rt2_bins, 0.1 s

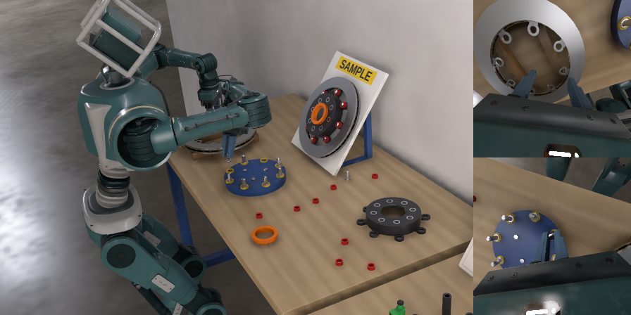R 325 -6 91, -30 -22 -93, -58 82 -1, 11. L 350 214 127, 1 0 -100, -55 -84 0, 62. Base. Camera -75 -1711 968, 22 86 -45, 94 -30 -13

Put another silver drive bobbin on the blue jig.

0 128 128 128 128 128 128 239 128 128 128 128 128 128 111 128 128 128
